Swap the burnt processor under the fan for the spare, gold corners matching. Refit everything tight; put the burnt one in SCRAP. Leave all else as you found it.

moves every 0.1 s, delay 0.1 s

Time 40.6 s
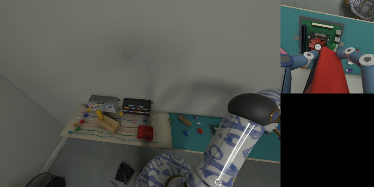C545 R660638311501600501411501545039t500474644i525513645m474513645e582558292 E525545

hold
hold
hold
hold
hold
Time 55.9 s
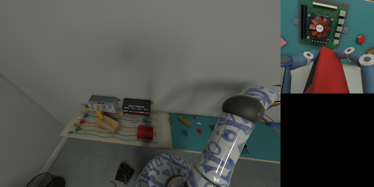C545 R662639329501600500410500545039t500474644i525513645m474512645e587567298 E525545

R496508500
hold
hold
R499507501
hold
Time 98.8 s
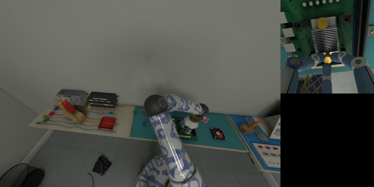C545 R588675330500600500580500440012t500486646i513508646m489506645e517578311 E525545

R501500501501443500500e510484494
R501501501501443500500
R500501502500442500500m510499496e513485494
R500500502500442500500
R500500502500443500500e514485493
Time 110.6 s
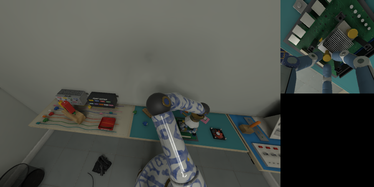C545 R588673330500600500599500489022t500481646i516510646m484509646e518576310 E525545

R500500500500558500500e490517506
R500500499500559500500
R499500500500559500500e492516504
R500500500500558500500
R499500500499558500500e494515504
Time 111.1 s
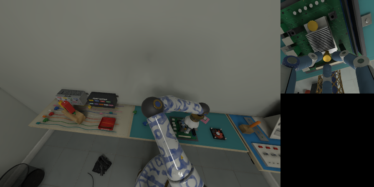C545 R588673330500600500535500406022t500481646i516510646m484509646e513584312 E525545

R500500500499559500500
R500500500500559500500e494514503
R500500500500558500500
R500500501499558500500e496514503
R500501501499559500500
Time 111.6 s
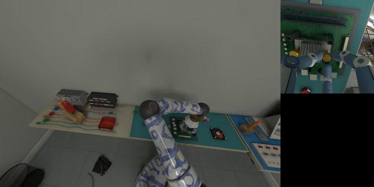C545 R588673331500600500432500427022t500481646i516510646m484509646e511592314 E525545

R500503500500555500500e497513503
R500505500500534500500
R500505500500512500500
hold
hold
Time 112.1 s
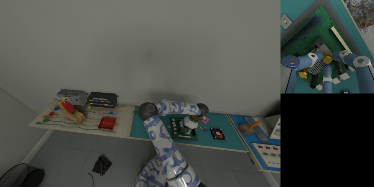C545 R588676331500600500404500471022t500481646i516510646m484509646e510596315 E525545

R500500500
hold
Rt500502500i498499500m502499500
Rt500504500i496498500m504498500
hold
Rt500501500i499499499m502499499
Rt500504498i494496497m506497497
Rt500507497i491494495m509495495
R500500500500496500500
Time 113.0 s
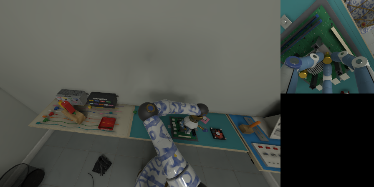C545 R588676331500600500404500471015t500484646i514508646m487508646e510596315 E525545

R500500500500476500500
R500500499500455500500t500506497i491495496e501492498
R500499499501446500500t500507496i491494495m509495495
R500499500501444500500t500508496i490493495m511495495e503491498
R500500500500443500500t500509496i489492494m512494494
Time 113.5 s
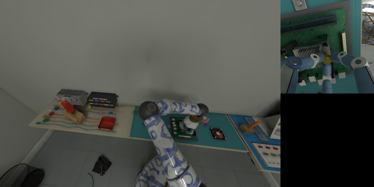C545 R588675330500600500443500418013t500485646i512508646m488506646e511592314 E525545

R500500499500443500500t500509496m513496494e503489498
R501501499501443500500i490489493m514501494
R501500499501443499500i490488493e504489497
R501500500501443499500i492487493m514501494
R501501500500443500500i495485493e506487497
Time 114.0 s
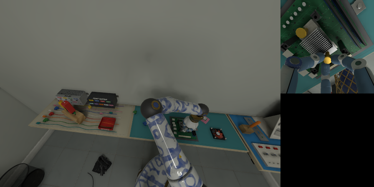C545 R588675330500600500535500406012t500485646i509511646m487503645e513587313 E525545

R501500500500443501500e508487498
R501500501500443500500
R501500501501443500500e508486496
R501500502501443500500i489489493
R501500502500443500500e510486496
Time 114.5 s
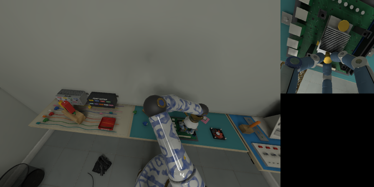C545 R588675330500600500600500497012t500486646i514507646m489506645e518577311 E525545

R500500502500444500500
R500500502500444500500m511498495e511485495
R500500502501443500500
R499501502501443500500i489488492m512501495e512485494
R499501501500443501500
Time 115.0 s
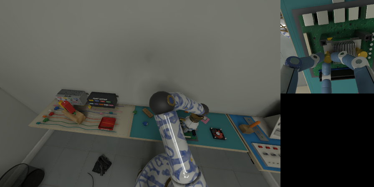C545 R589675330501600500551499586012t500485646i513508646m489506645e524569307 E525545

R499500501500443500500e514486493
R498500501500443500500
R498500501500443500500
R498500500500447501500e515487493
R498500500500467500500
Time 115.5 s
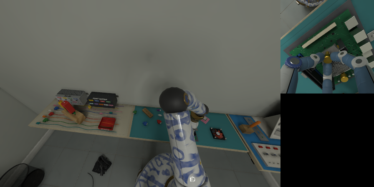C545 R589675331500600500458500591012t500486646i514507646m490507645e531562304 E525545

hold
hold
R499501499500500500500t500510495m510498495
hold
hold
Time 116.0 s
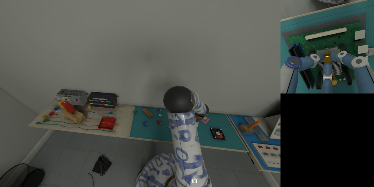C545 R588675331500600500433500575012t500485646i514508646m490507645e533560303 E525545

Rt500507497i492492495m507498497
Rt500502499i497497498m502499499
R499500499t500499500i501500500m499500500
Rt500499500i501501500m499501500
Rt500498500i502501500m499501500
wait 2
Ri503501500m500501499
R499500500500504500500
R499499500500524500500i504501501
R499497500499545500500i504502501e485511506
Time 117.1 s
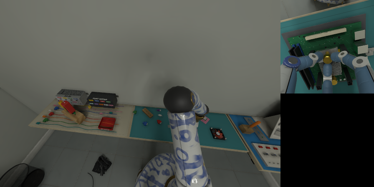C545 R588675331500600500439500579017t500482646i515507645m487509645e532560303 E525545

R500496500499555500500
R501496500500557499500i500501500e482515507
R501498499500557500500m498500501e483517508
R500499500500556500500t500499500m497500501
R501500500500556500500i499500500e487517507
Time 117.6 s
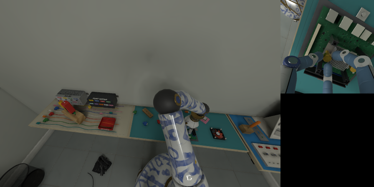C545 R588673331500600500537500593019t500482646i517509646m487509645e523569307 E525545

R501500499500557500500m498501501
R500500499499557500500e489517507
R500500499499556500500
R500500500500556500500m499500500e490517506
R500500500500557500500
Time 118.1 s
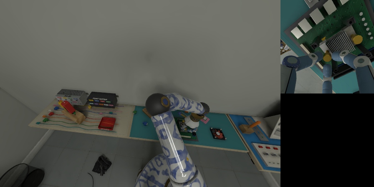C545 R588673330500600500599500513021t500482646i516509646m484509646e517578310 E525545

R500500500500557500500e492516505
R500500500500556500500
R499500499500556500500e493515504
R499500499500556500500
R500500500500557500500e494514503
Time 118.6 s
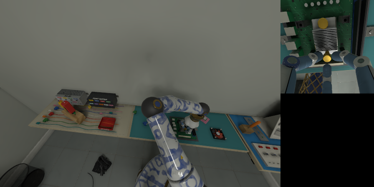C545 R588673330500600500567500426021t500482646i516509646m484509646e513585312 E525545

R500500500499557500500
R500500501499556500500e495513503
R500500501500556500500
R500500500500557500500e496514503
R500500500500557500500
